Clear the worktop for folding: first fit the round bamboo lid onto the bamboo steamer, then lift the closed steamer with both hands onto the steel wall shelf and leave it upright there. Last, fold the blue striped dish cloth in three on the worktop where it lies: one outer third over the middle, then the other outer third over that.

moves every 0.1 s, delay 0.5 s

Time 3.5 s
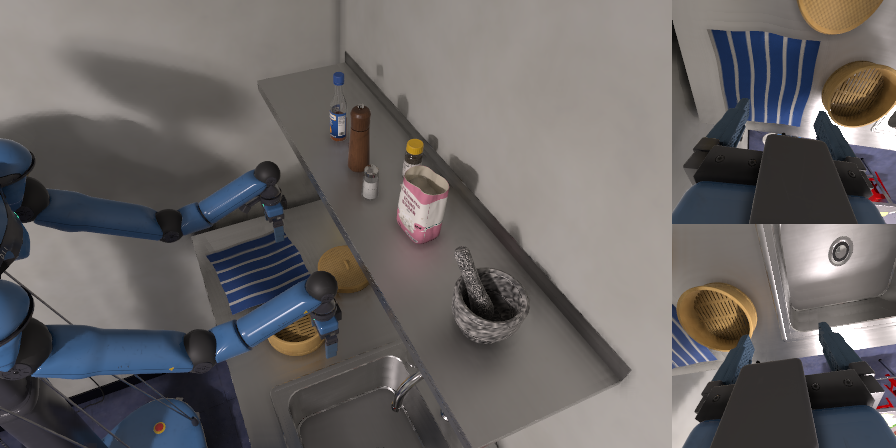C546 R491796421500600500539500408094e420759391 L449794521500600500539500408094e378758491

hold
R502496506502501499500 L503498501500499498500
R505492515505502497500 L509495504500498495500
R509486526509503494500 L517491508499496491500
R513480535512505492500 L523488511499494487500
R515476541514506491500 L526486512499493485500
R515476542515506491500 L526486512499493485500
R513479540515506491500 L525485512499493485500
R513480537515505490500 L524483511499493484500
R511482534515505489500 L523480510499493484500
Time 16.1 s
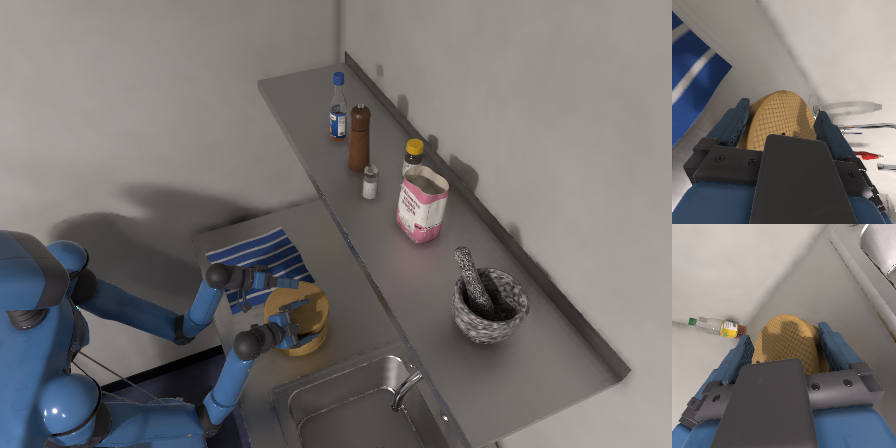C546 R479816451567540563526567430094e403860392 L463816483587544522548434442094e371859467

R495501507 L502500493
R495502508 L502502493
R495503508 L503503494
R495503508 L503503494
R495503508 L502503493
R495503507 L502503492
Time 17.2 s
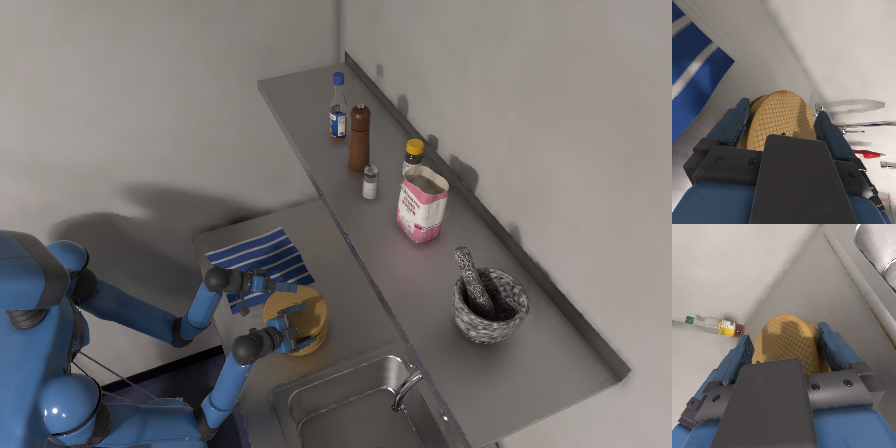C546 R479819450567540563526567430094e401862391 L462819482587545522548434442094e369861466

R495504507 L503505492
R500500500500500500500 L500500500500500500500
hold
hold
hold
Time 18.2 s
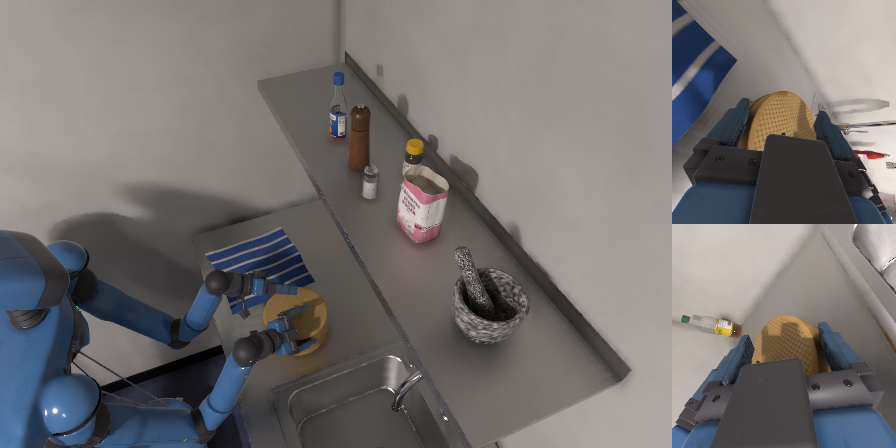C546 R479822450567540562526566430094e400864390 L462822482587544523548435442094e367862466

R500500491505498497500 L494501507501502494500
R498503490507498492500 L494503506504503489500
R495505491508499488500 L495504504506502485500
R492505492508499486500 L495504502507502484500
R491506493508499485500 L495505500508502483500
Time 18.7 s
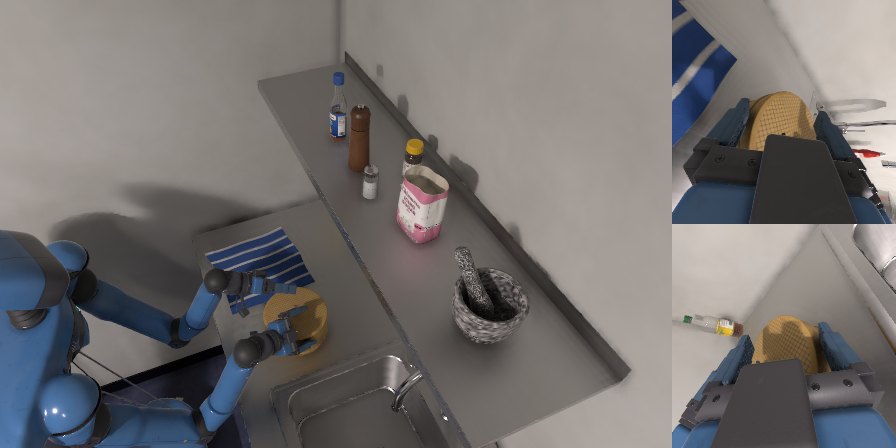C546 R479821449566539564526567431094e400864390 L461822483588544521547433443094e366863466

R492506493508499486500 L496506500508501484500
R494505494506500489500 L496505500507501487500
R495503495505500492500 L497503500505501490500
R497502498503500495500 L499502501503501495500
hold
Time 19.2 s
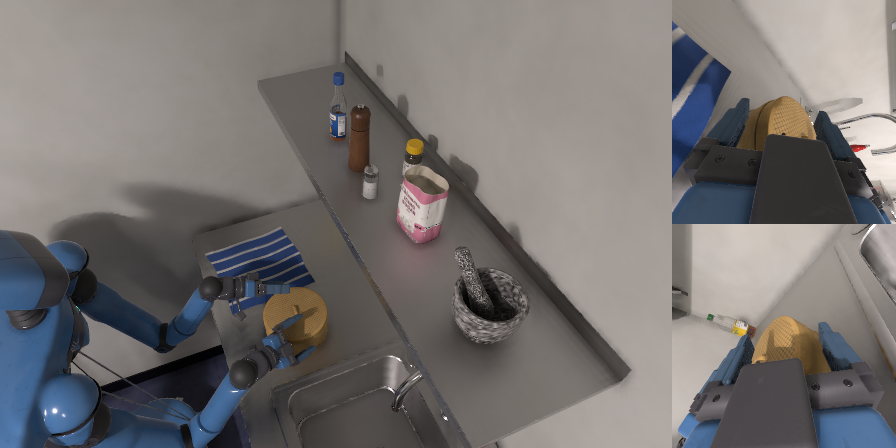C546 R477823445569520570539570440094e390872381 L458823485595523520530430436094e353872467

L500500500500500500500
hold
L500500499
R498501503 L501501496
R496502507 L502503493
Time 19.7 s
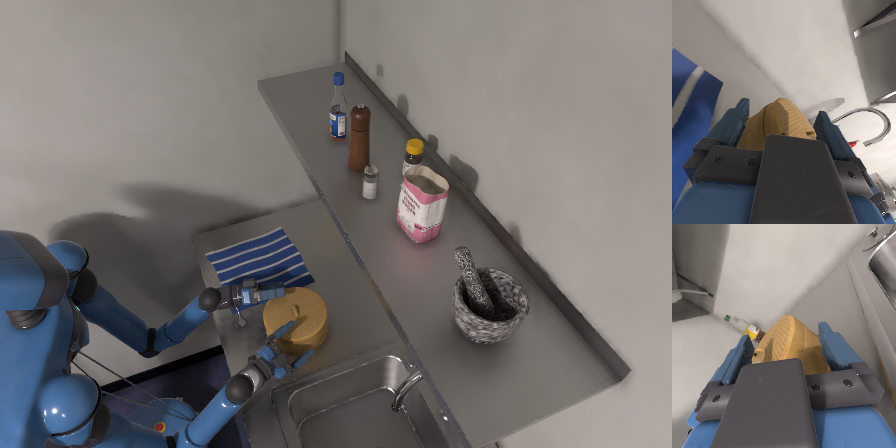C546 R474826442570500571553567448094e378878375 L457825485598500519514433427094e339877466

R496503510 L503503490
R495503511499500500500 L504503489
R496501509 L504502490500499499500
R497500507 L503500492
R496499508 L503500491499501500500
R495499509 L503500490
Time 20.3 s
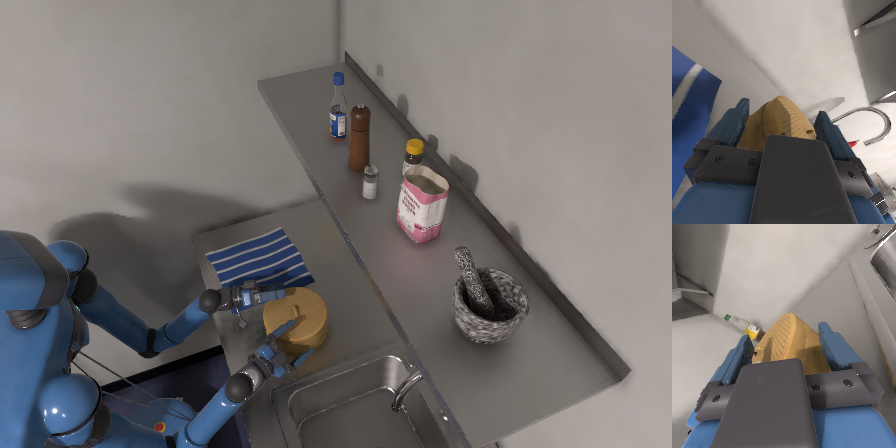C546 R473826443570500571553567448094e377878375 L457826484598500519514433427094e339878465

R495499509
hold
hold
R496498509 L503498491
R496495509e501496501 L503496491e501496500
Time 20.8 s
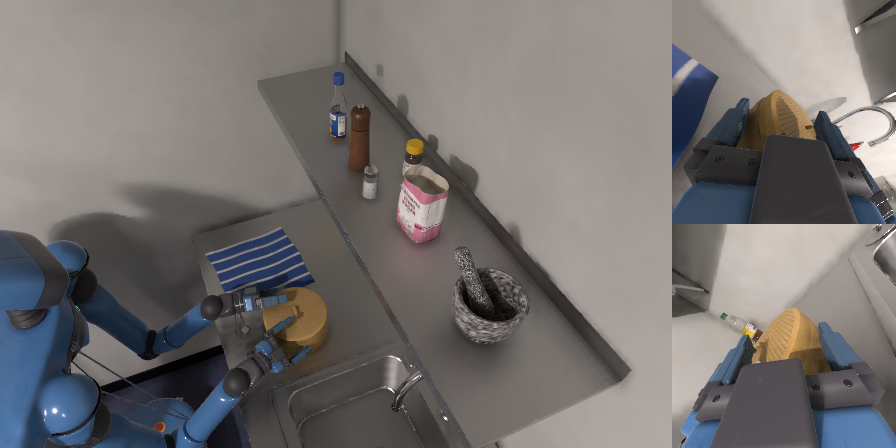C546 R472827446572501569552565445094e376878376 L459827481598500522517435426094e339877464

R496491509e501492501 L503492491e500492500
R495488509e501489501 L502488491e500489500
R495485508e500486501 L502484491e500486500
R495481508e500482501 L502481491e500482500
R495478509e501480501 L502478491e501480500
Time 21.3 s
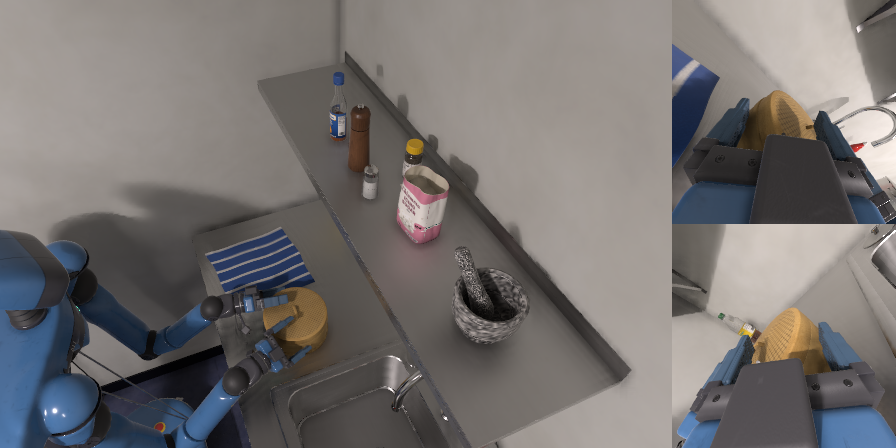C546 R472827446573501568552564443094e376878376 L459827481597500523518436426094e340877463

R495475509e503479502 L502475491e502479500
R495472509e504478503 L503472491e504478500
R496474508e503478502 L503474491e503478500
R496477508e502479501 L502476491e502479500
R495478509e501480501 L502478491e501480500
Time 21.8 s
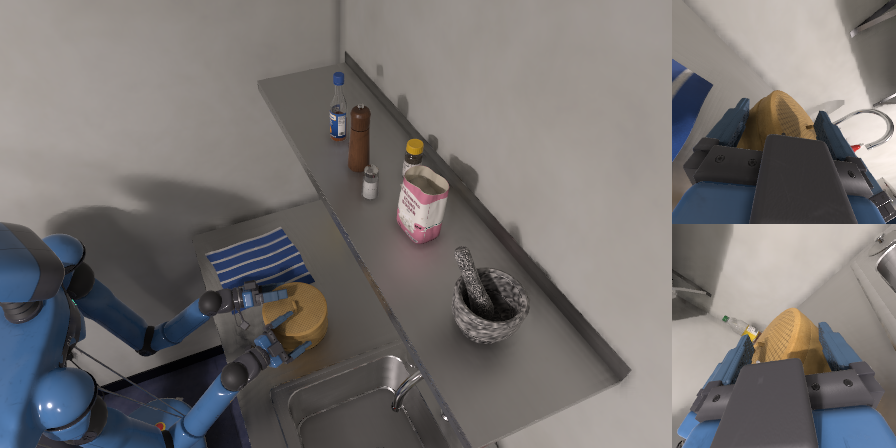C546 R472819446573502568552564443094e376871376 L459820481597501523518435426094e340871463

R495480509e500480500 L503480491e500480500
R495480509e500480500 L503479491e500480500
R495479508e501480501 L502478491e501480500
R495479508e501480501 L502478491e500480500
R496478509e501479501 L502478491e501480500
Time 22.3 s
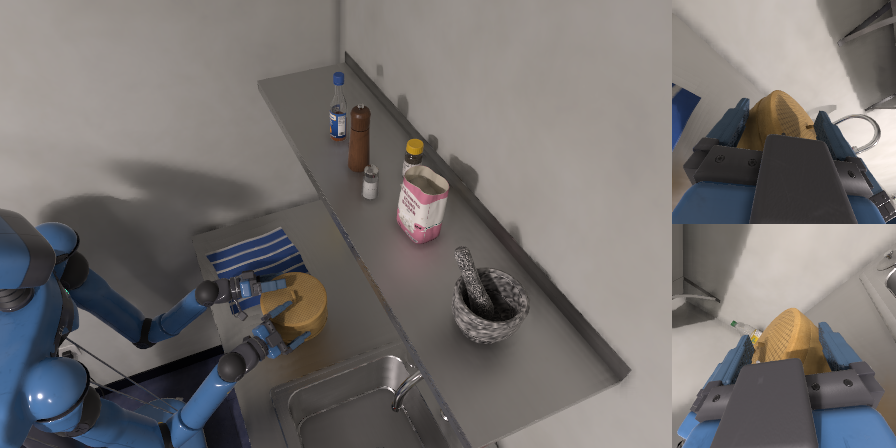C546 R472806446573502568552564443094e377859377 L459806481597501523518435426094e341859464

R496479509e501479501 L502478491e500480500
R495478509e501479501 L503477491e501480500
R495478508e501480501 L503478491e501480500
R495478508e501480501 L502479491e500480500
R496479509e500480501 L502480491e499480500
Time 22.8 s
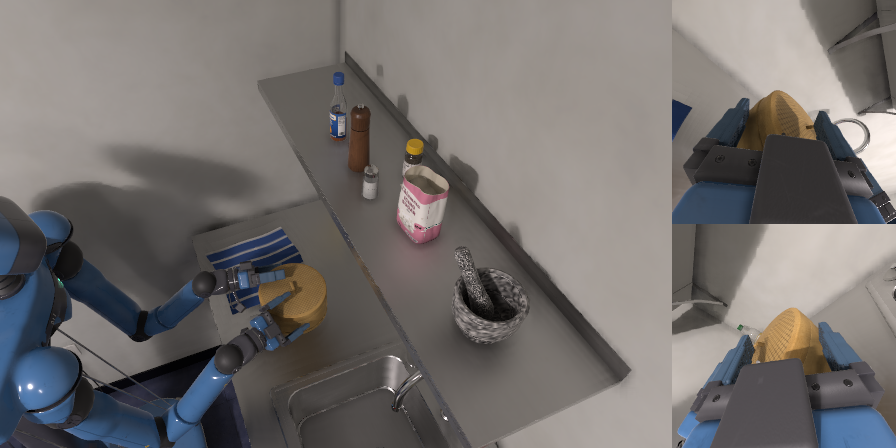C546 R472795446573502568552564443094e377849377 L459795481597501523518435426094e341848464

R496478509e501479501 L502477491e501479500
R495478508e501480501 L502477491e501480500
R495479508e500480501 L503478491e501480500
R495478508e501480501 L503478491e501480500
R495478509e501480501 L502478491e501480500
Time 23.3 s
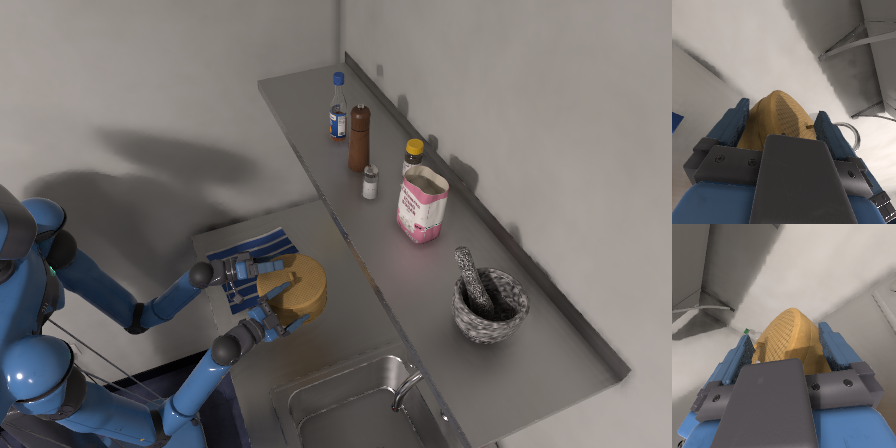C546 R472784446573502568552564443094e377837377 L459784481597501523518435426094e341837464

R495479509e500480501 L502479491e500480500
R495479509e500480501 L502478491e500480500
R495480509e500480500 L502479491e500480500
R496479508e501480501 L502479491e500480500
R496478508e501480501 L503479491e501480500
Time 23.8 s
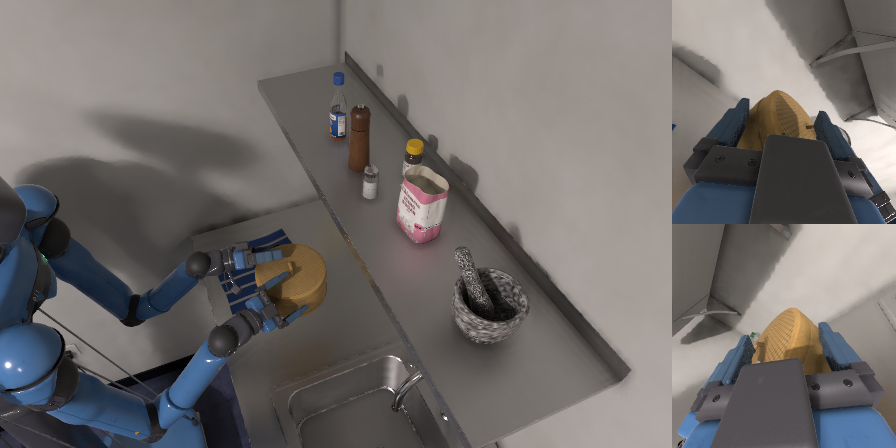C546 R472773446573502568552564443094e377826377 L459773481597501523518435426094e341825464

R495479508e501480501 L503478491e501480500
R495480509e500480501 L502478491e500480500
R495479509e501480501 L502478491e500480500
R495478509e501480501 L502478491e501480500
R495478508e501480501 L502478491e501480500
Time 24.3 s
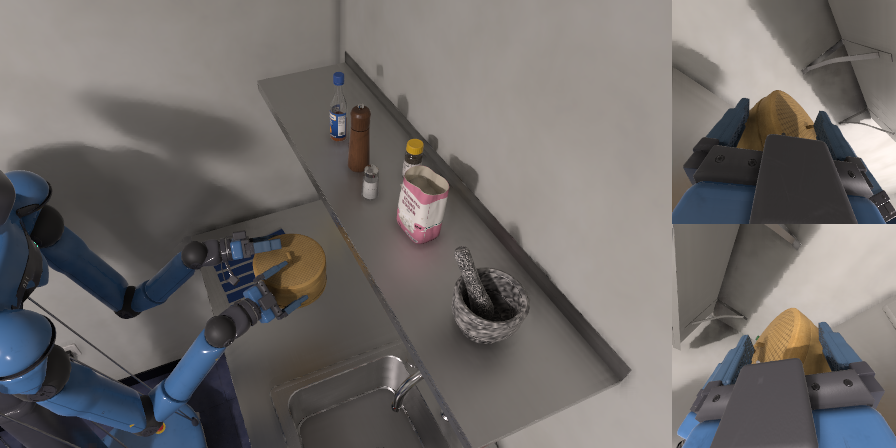C546 R472762446573502568552564443094e377815377 L459762481597501523518435426094e341814464

R495478508e501480501 L503478491e501480500
R496479508e501480501 L503479491e500480500
R496480509e500480501 L502479491e500480500
R495482509e499480500 L502481491e498481500
R495485509e497481499 L502484491e497482500
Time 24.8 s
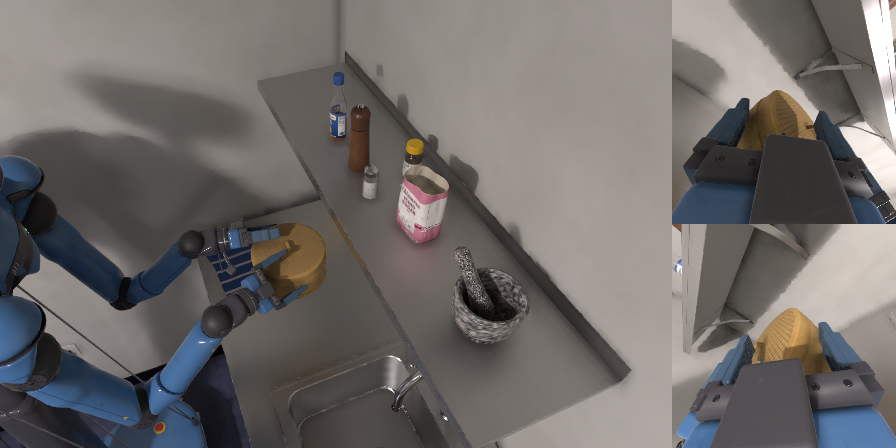C546 R472752446573502568552564443094e377804377 L459752481597501523518435426094e341803464

R495488508e498486499 L502488491e498487500
R495492508e500492500 L502492491e500493500
hold
R496497509 L503497491
hold
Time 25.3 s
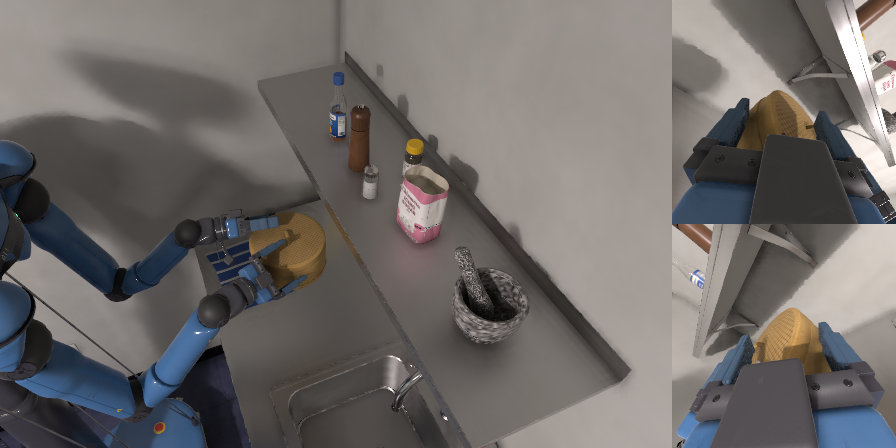C546 R472741446573502568552564443094e377793377 L459741481597501523518435426094e340792464

hold
hold
R487490516 L494490499
R479482525 L486483508
R473477533 L480478516
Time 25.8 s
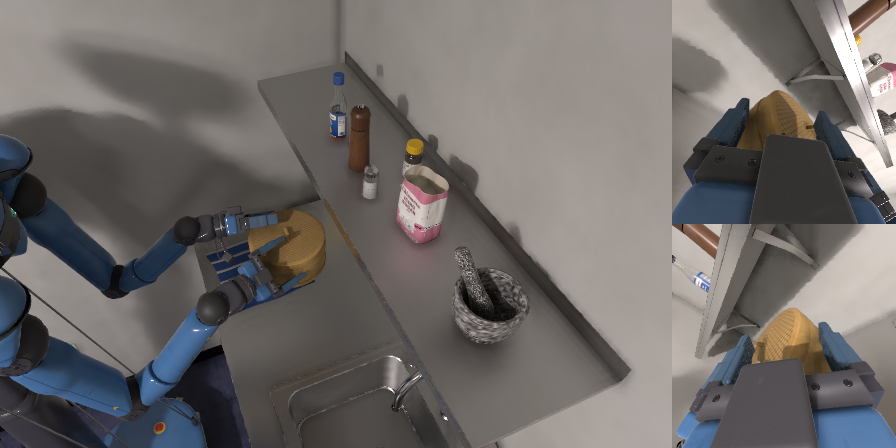C546 R472739446573502568552564443094e376789376 L459739481597501523518435426094e340788464

R469474538 L476475521
R467471541 L475472523
R467469541 L475469524
R469467541 L477466523
R472464540 L480464522
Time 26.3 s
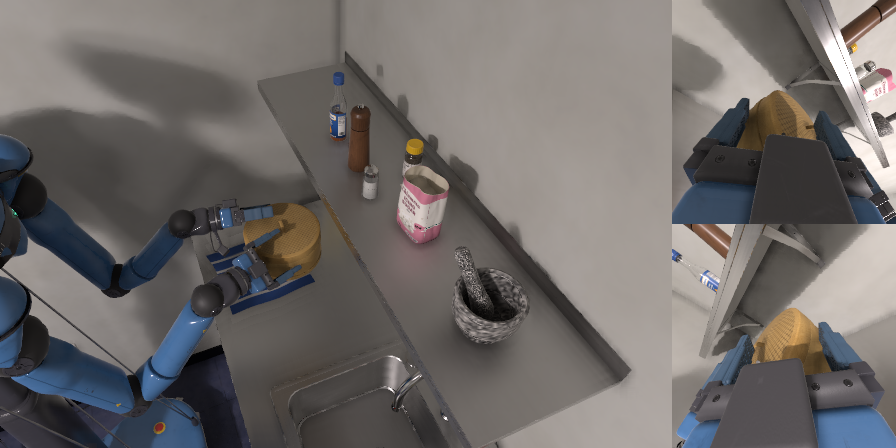C546 R469736450573502568551564443094e376789378 L456735484597501523518435426094e339789465

R474462539 L482462522
R476461539 L484461522
R477460539 L486459522
R479459539 L487458521
R480458538 L489457520
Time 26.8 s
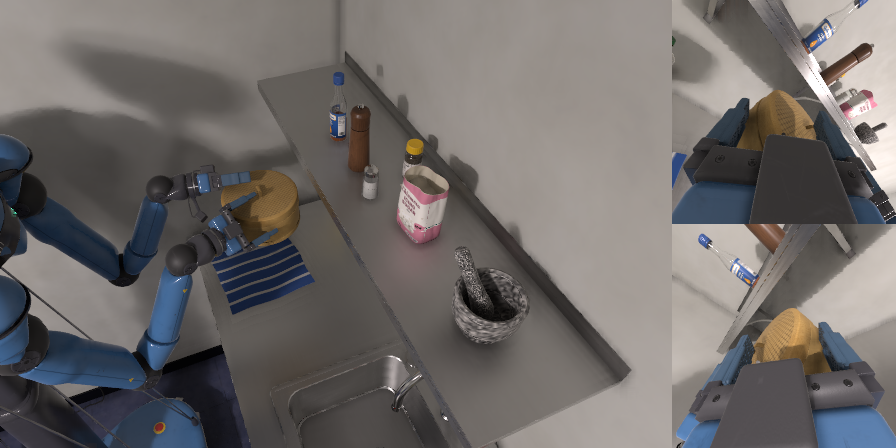C546 R453719468573502568551564443094e379784392 L439719502597501523518435426094e342787473

R481457537 L490457519
R482456537 L491456519
R483457537 L492456519
R487459538 L495457520
R492461541 L501460523
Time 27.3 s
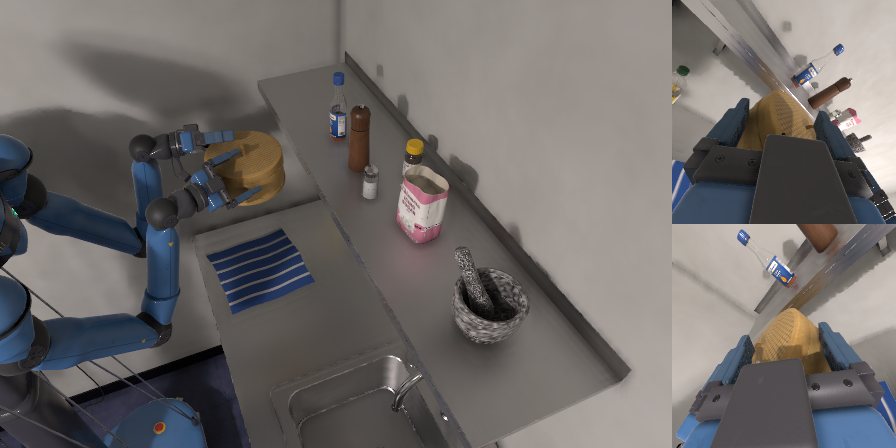C546 R444700483573502568551564443094e383771414 L431700517597501523518435426094e354776491

R505469544 L514468526
R518480545 L527478526
R529492542 L538489523
R535500538 L545498520
R537504536 L548502518
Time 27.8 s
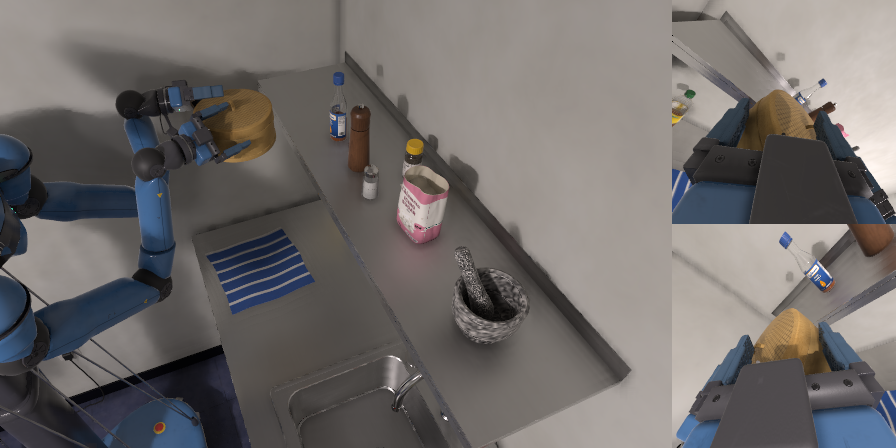C546 R439675501573501568551564443094e384751433 L425676535597501523518435426094e362756514

R536505535504495502500 L547503517
R534505535 L545503517
R532505535 L543503517
R528504533 L539502514
R525503530 L535501511
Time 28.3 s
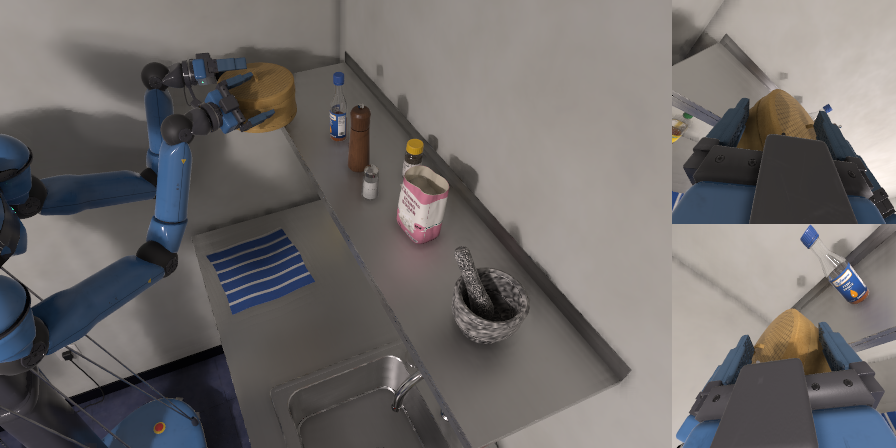C546 R455669521573502568551564443094e390734439 L440670554597501523518435426094e365744521

R520502526 L531501507
R516502522 L528500504
R511501519 L523499500
R506500516 L518499498
R499502512 L512501495
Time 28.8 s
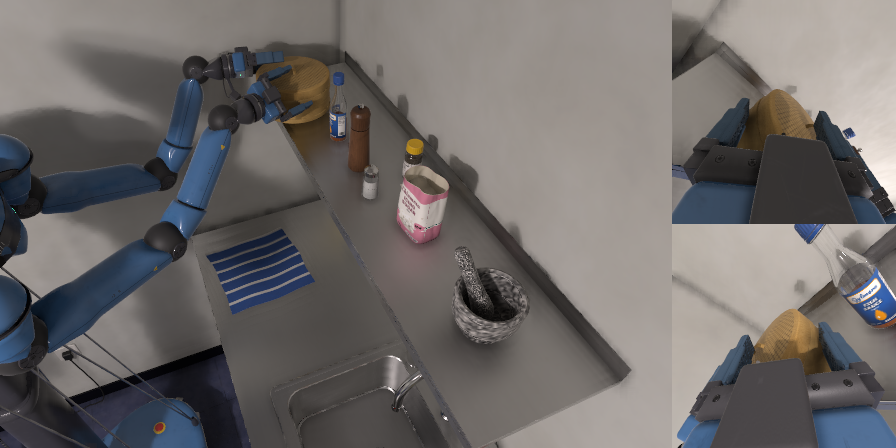C546 R475672534573502568552565444094e399719439 L461672568597501523518435426094e370736521

R493504509 L506503491
R491506508 L504504489
R492505507 L504504489
R492504507 L505502489
hold
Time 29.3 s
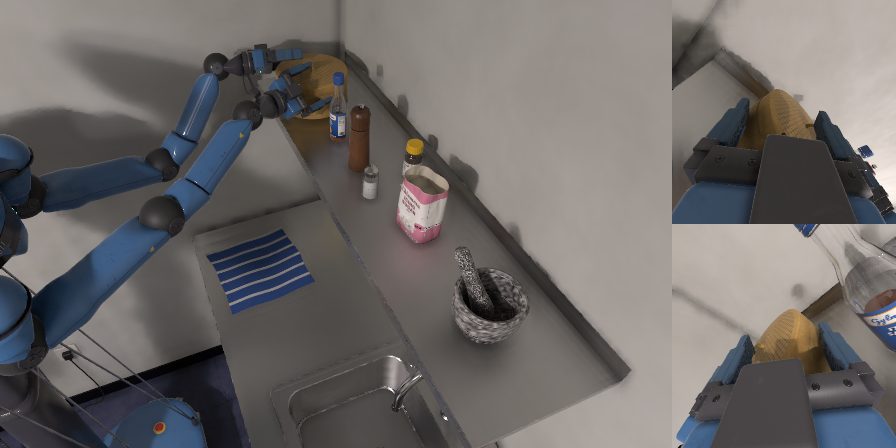C546 R488674543573501569552565444094e402697438 L473675576597501523518435426094e373728522

L505499489
hold
hold
R494498505 L504499491
R495497502 L503498494
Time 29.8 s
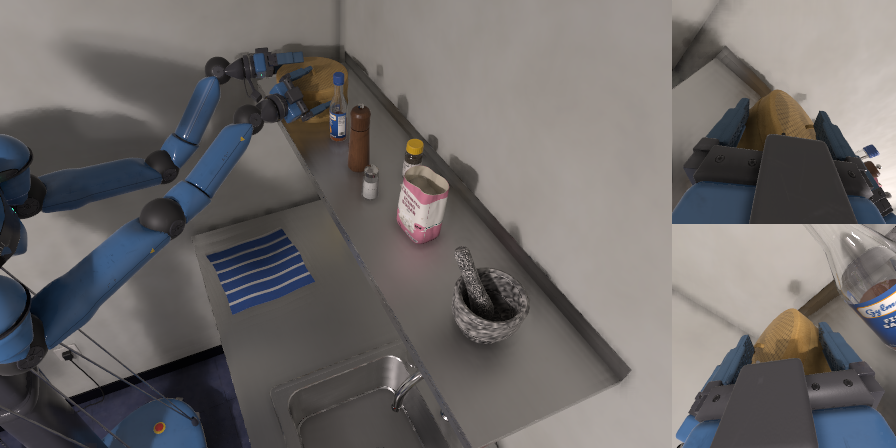C546 R488677543573502569552565444094e402699438 L473677577597500523518435426094e373730522

R497496498 L501497498
R499496493 L497496503
R494495486 L488495504
R484495480 L479495502
R473499478500499500500 L472497496
R467503477499498499492 L465500492500500500493
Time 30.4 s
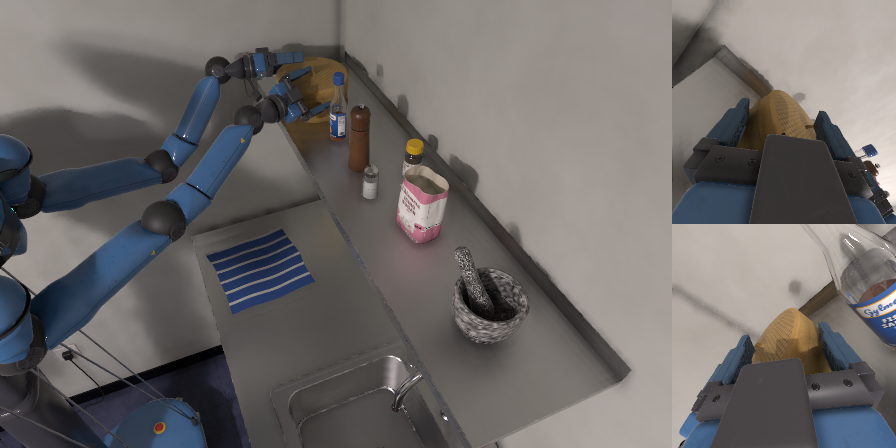C546 R487677542572501570552566445094e403701438 L473677577598500522517434426094e373730522

R465511478495495498500 L461507490499498502500
R466520480491490496485 L460518490498494506486
R467527481489487495500 L462527491497492509500
R468531481488487495478 L464531490497491510493
R469533481487487495500 L465533491497491510500
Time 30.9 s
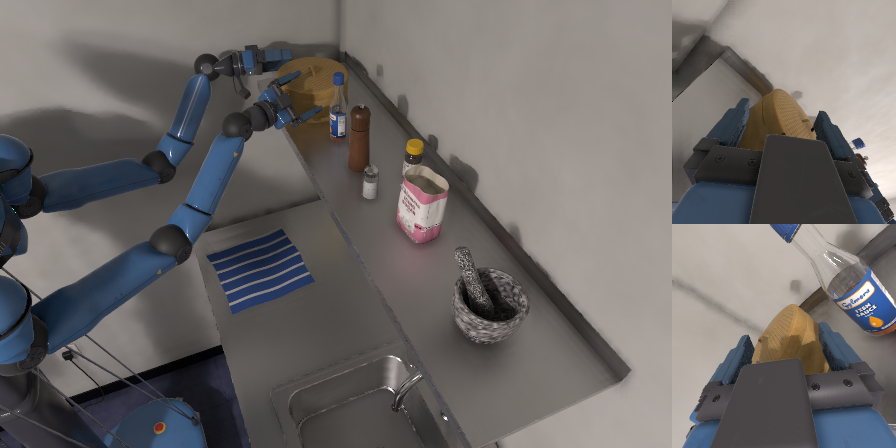C546 R479676533570501572553566447094e402719437 L464676577598500520515433427094e369732524

R469534482487487495493 L465534492497491510493
R470535483488487495500 L465535492497491510500
R472537484488487495493 L466537491497490510493
R475539484487486495500 L469540490497490511500
R477540485488486496493 L473542489497490512493
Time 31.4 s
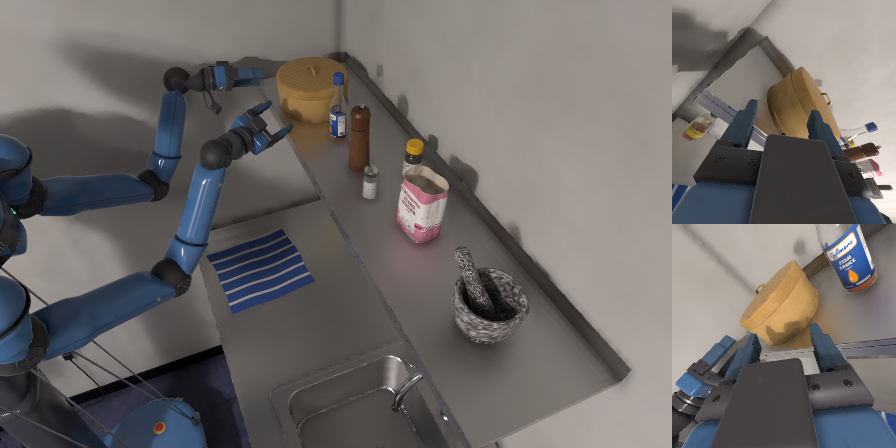C546 R460689522554510583569552449072e398741431 L442688571594514532533433433073e361748522

R480542486488486496500 L476543489498489513500
R483544486488485496494 L478544489498489514494
R484546486488485496500 L479545489498489514500
R484546487489486496493 L481546489498489514493
R484546487489486496500 L480546488498489514500
